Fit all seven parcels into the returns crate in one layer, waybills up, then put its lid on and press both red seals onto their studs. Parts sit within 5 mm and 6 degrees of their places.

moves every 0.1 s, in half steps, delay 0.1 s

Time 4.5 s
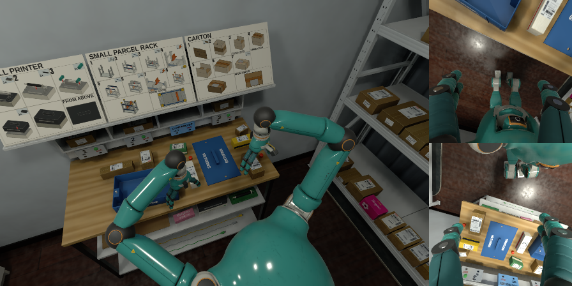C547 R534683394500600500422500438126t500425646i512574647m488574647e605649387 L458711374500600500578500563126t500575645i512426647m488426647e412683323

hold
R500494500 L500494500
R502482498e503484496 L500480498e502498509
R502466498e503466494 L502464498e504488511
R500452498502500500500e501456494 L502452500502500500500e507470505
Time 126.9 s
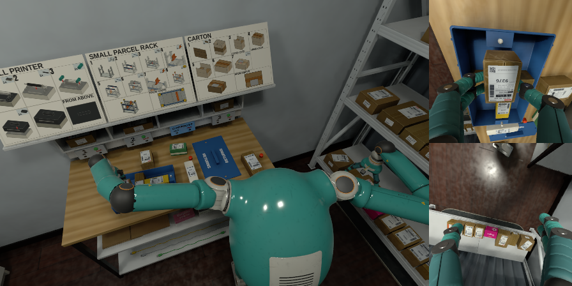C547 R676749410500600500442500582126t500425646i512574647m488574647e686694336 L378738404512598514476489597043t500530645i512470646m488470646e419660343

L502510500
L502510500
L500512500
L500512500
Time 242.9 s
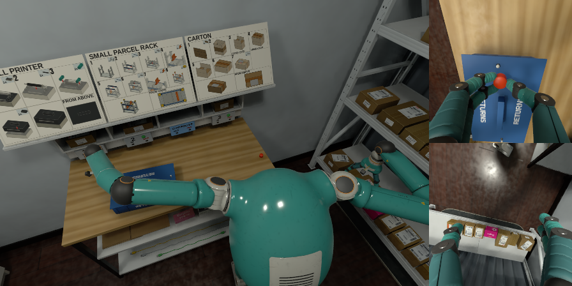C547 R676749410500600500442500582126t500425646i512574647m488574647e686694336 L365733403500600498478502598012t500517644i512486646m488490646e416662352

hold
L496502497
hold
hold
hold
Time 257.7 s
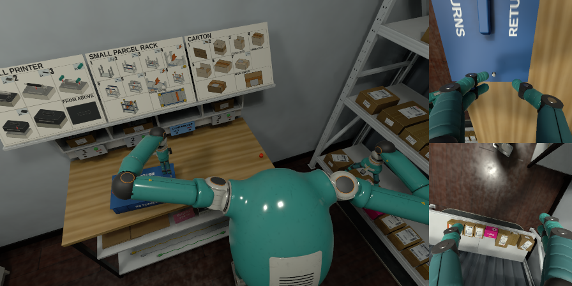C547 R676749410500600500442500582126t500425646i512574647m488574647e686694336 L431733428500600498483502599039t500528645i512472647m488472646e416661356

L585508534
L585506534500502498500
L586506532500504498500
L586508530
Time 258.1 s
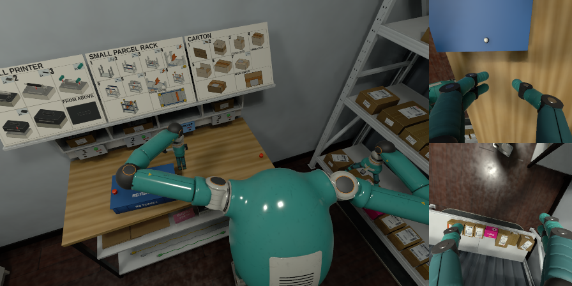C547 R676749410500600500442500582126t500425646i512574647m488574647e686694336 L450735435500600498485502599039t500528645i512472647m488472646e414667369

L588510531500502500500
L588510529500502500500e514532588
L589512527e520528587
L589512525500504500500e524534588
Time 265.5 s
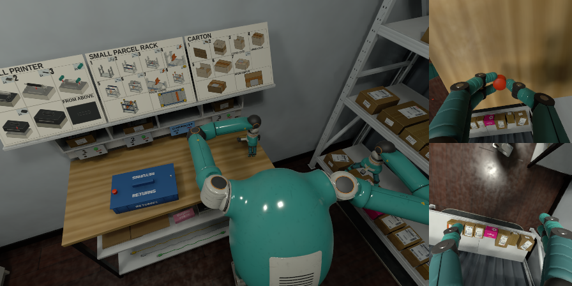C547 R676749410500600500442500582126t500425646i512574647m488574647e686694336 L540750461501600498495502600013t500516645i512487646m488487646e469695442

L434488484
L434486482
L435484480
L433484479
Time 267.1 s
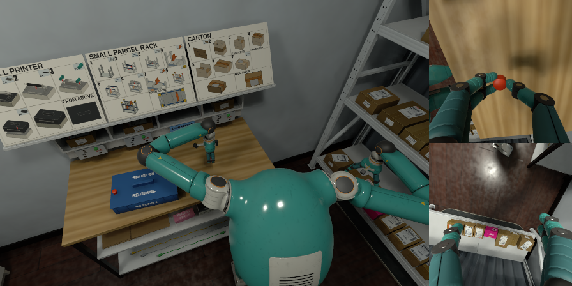C547 R676749410500600500442500582126t500425646i512574647m488574647e686694336 L483738443500600498490502600013t500516645i512487646m488487646e421681404

L435488476500496502500
L436490474500496502500
L438490474500496500500
L436488472500496500500
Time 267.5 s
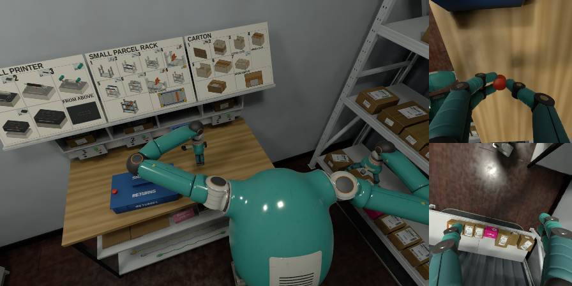C547 R676749410500600500442500582126t500425646i512574647m488574647e686694336 L469736438500600498487502599013t500516645i512487646m488487646e416676389

L434488471500496500500
L432488471500494500500
L432490471
L432492471500496502500
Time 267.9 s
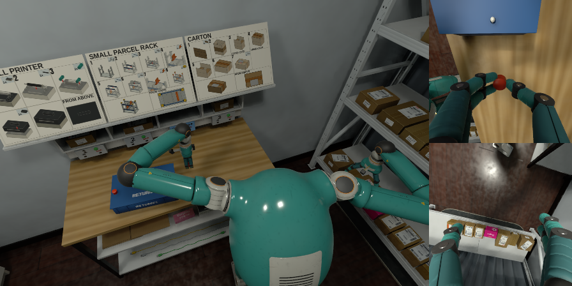C547 R676749410500600500442500582126t500425646i512574647m488574647e686694336 L454734432500600498484502599013t500516645i512487646m488487646e414669372

L436496474
L438500474500498500500
L440504475e509484453
L449508478
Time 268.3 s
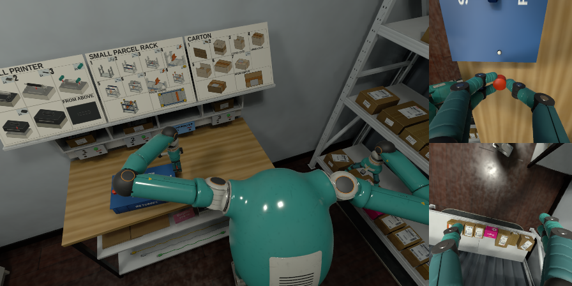C547 R676749410500600500442500582126t500425646i512574647m488574647e686694336 L441733426500600498482502598013t500516645i512487646m488487646e416662359

L460512484
L470512488
L481508494
L491506496i500513495m500514494
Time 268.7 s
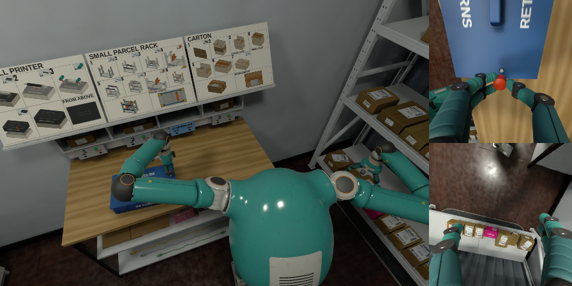C547 R676749410500600500442500582126t500425646i512574647m488574647e686694336 L433735423500600498482502598013t500516645i512487646m488487646e417660353

hold
hold
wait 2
L500502502
L499504504
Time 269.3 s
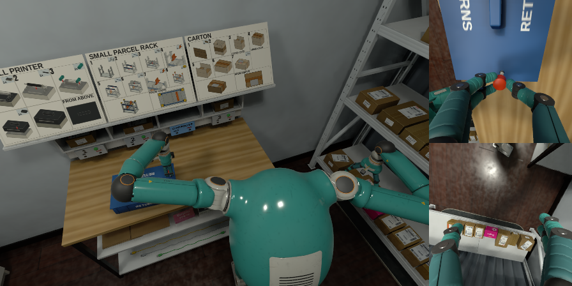C547 R676749410500600500442500582126t500425646i512574647m488574647e686694336 L432736423500600498482502598013t500516645i512487646m488487646e417660352

L499506504
L498508502
L498508502
L498510502
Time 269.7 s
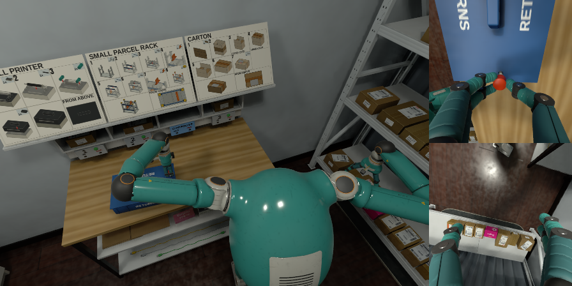C547 R676749410500600500442500582126t500425646i512574647m488574647e686694336 L432737423500600498482502598013t500516645i512487646m488487646e417660353

L497512504
L498512502
L500510500
L502510500
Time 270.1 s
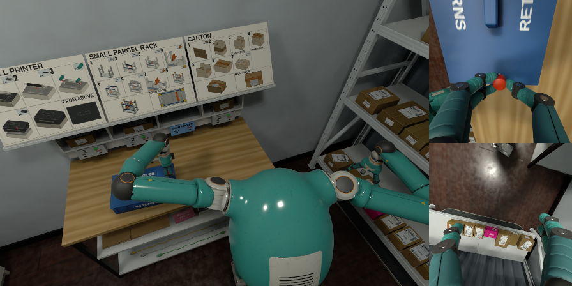C547 R676749410500600500442500582126t500425646i512574647m488574647e686694336 L431740424500600498482502598013t500516645i512487646m488487646e416661354

L502510500
L500508500
hold
L500502500
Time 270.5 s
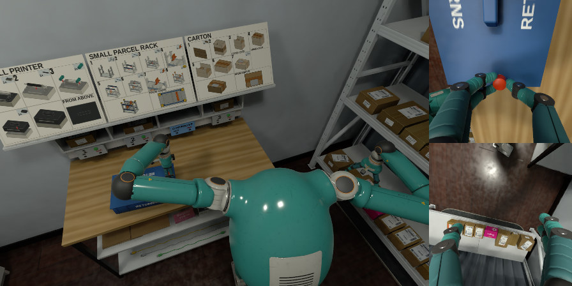C547 R676749410500600500442500582126t500425646i512574647m488574647e686694336 L431741424500600498482502598013t500516645i512487646m488487646e416661355

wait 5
L500502500
hold
L500504498
hold
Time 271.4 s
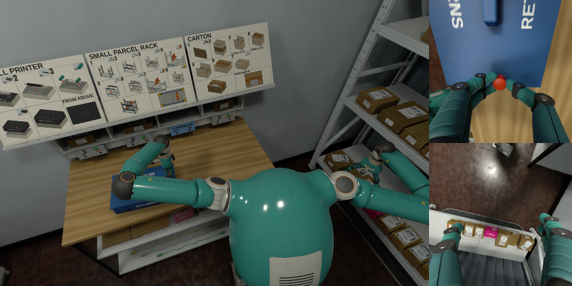C547 R676749410500600500442500582126t500425646i512574647m488574647e686694336 L431742424500600498482502598013t500516645i512487646m488487646e416661355

L498504498
hold
L500504500
L500504500
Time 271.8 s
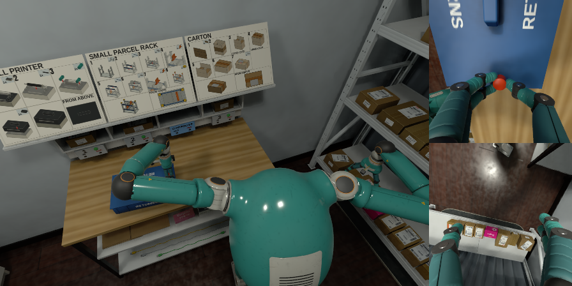C547 R676749410500600500442500582126t500425646i512574647m488574647e686694336 L431743423500600498482502598013t500516645i512487646m488487646e416661355

L500504500
L500504500
L500504500
L500504500
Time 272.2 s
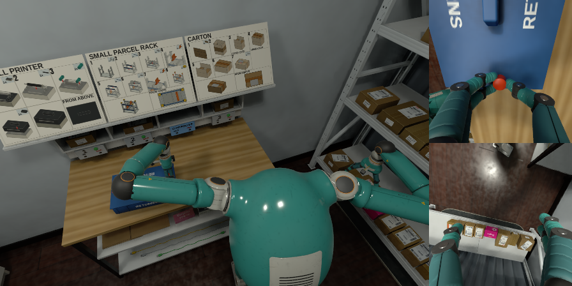C547 R676749410500600500442500582126t500425646i512574647m488574647e686694336 L431743423500600498482502598013t500516645i512487646m488487646e416661355

L500504500
L500504500
hold
L500502500
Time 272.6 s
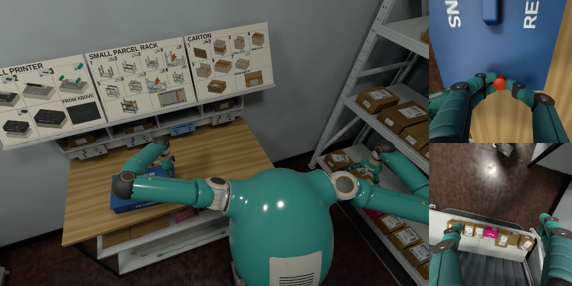C547 R676749410500600500442500582126t500425646i512574647m488574647e686694336 L431744423500600498482502598013t500516645i512487646m488487646e416661355

L500504500
L500506500
L500506500
L500506500
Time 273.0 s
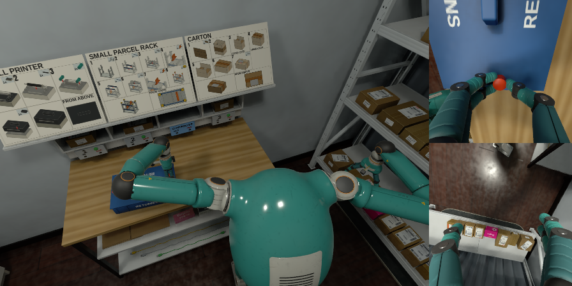C547 R676749410500600500442500582126t500425646i512574647m488574647e686694336 L431745423500600498482502598013t500516645i512487646m488487646e416661356

L498506500
L498508500
L500500500
hold
hold
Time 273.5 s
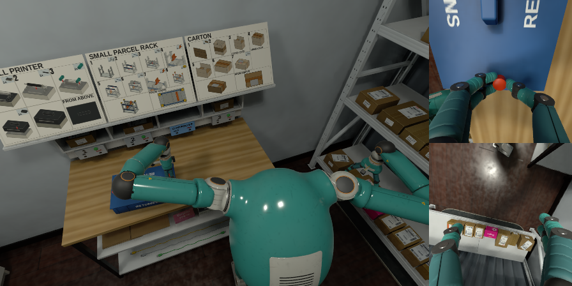C547 R676749410500600500442500582126t500425646i512574647m488574647e686694336 L431745423500600498482502598012t500516644i512487646m488487646e416661356

hold
hold
hold
L498504498i500515494
L498506498
L498508498
L500510498
L500512498
hold
hold
L498512498
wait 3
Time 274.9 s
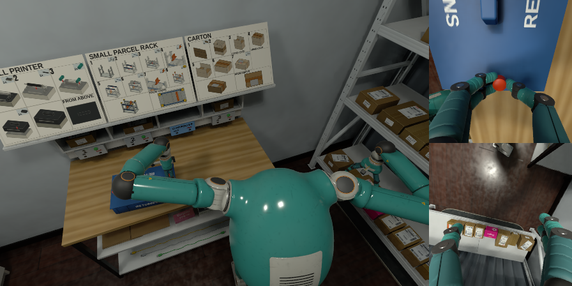C547 R676749410500600500442500582126t500425646i512574647m488574647e686694336 L431745423500600499482501598012t500516644i512487646m488487646e416661356

L498514498
hold
L498512498
hold
hold
hold
hold
hold
L500512498
hold
hold
L498510498
hold
L498508498
L498506498
hold
L498504498
L498502498
L498500498
L498500498
L498498498
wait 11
L498498500
hold
hold
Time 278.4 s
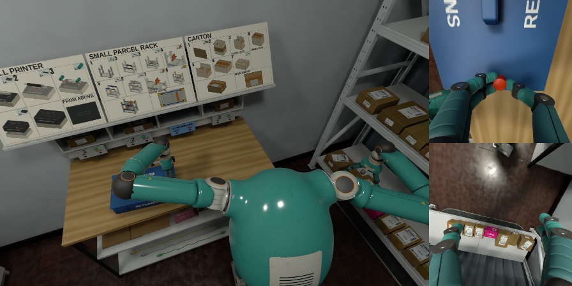C547 R676749410500600500442500582126t500425646i512574647m488574647e686694336 L431745423500600498482502598014t500517645i512486647m488486646e416661355

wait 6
Lt500489496i500509497m500508497
Lt500498500i500502500m500501500
Lt500501500i500499500m500499500
Lt500502500i500498500m500498500
Lt500503499i500497499m500497499
Lt500506500i500492500m500493500
L500494498t500515500i500483500m500482500
L502486498t500522500i500477500m500476500
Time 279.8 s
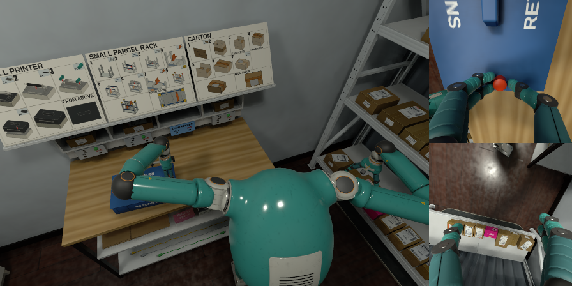C547 R676749410500600500442500582126t500425646i512574647m488574647e686694336 L431744423500600498482502598025t500523645i512481647m488480646e416661355

L502476500t500517500m500481500
L504468503m500490500
L508460501500500498500
L514456503501502496500i500498500
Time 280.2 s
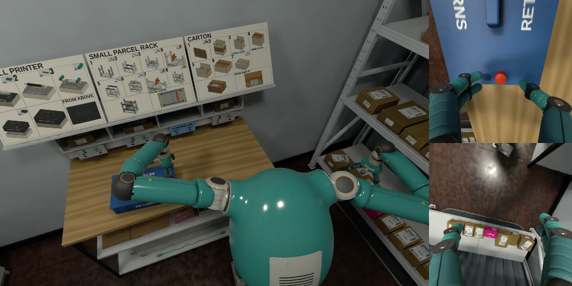C547 R676749410500600500442500582126t500425646i512574647m488574647e686694336 L432739423500600498482502598064t500541645i512461647m488460646e417660354

L524460504501504496500
L533464508501504494500
L539468511501504492500
L541470512501504492500
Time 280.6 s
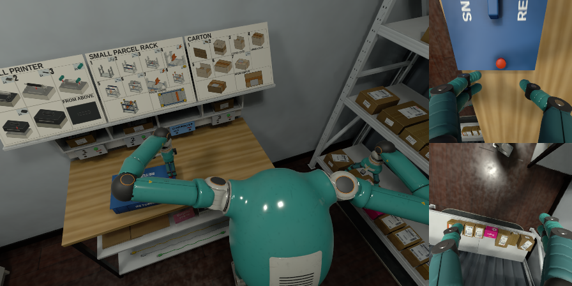C547 R676749410500600500442500582126t500425646i512574647m488574647e686694336 L437730424504600499484502599065t500542645i512460647m488460646e417660353

L543470510501506492500
L545470510501506492500
L545472510499504492500
L545472510501504492500
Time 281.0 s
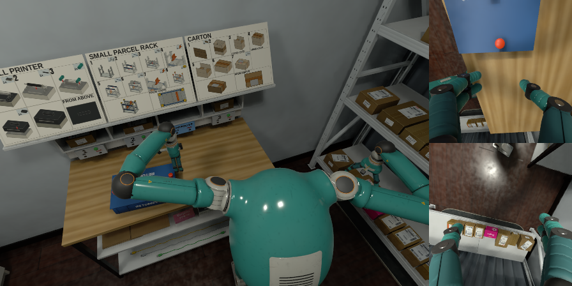C547 R676749410500600500442500582126t500425646i512574647m488574647e686694336 L447724427509600500488501599065t500542645i512460647m488460646e416661356

L545470510501506492500
L543470510501506492500
L543472510501504492500
L541472512502504490500
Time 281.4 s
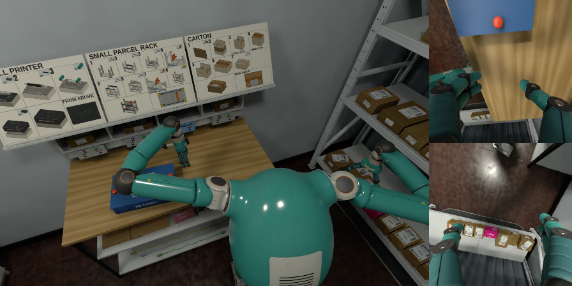C547 R676749410500600500442500582126t500425646i512574647m488574647e686694336 L456717429514599500492501600065t500542645i512460647m488460646e415662361

L535474511501504492500
L529476507501504494500
L522484504501504496500
L516490503501502496500
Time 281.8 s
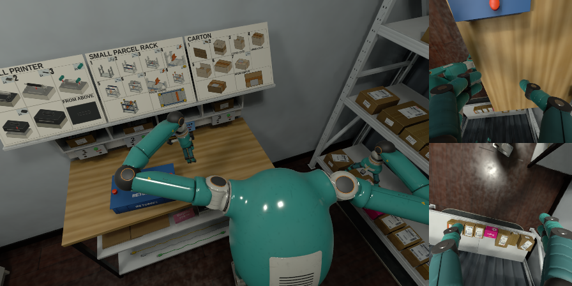C547 R676749410500600500442500582126t500425646i512574647m488574647e686694336 L464712430519598501495500600065t500542645i512460647m488460646e415664365

L510494502
hold
hold
hold
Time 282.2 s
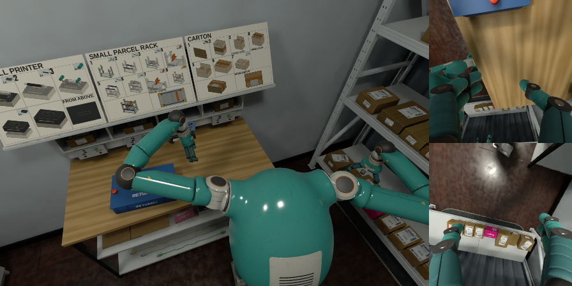C547 R676749410500600500442500582126t500425646i512574647m488574647e686694336 L465711431521598501495500600065t500542645i512460647m488460646e414664367

hold
hold
hold
hold
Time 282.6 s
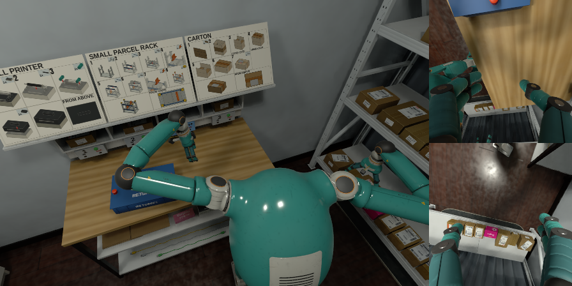C547 R676749410500600500442500582126t500425646i512574647m488574647e686694336 L465711431521598501495500600065t500542645i512460647m488460646e414664367

hold
hold
hold
hold
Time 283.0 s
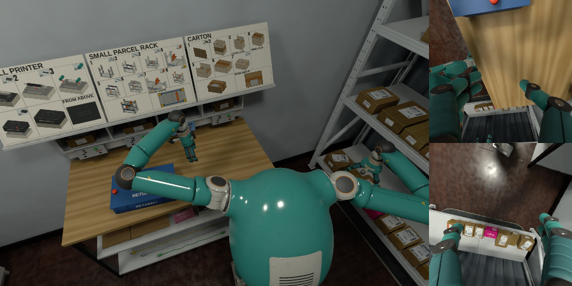C547 R676749410500600500442500582126t500425646i512574647m488574647e686694336 L465711431521598501495500600065t500542645i512460647m488460646e414664367

done
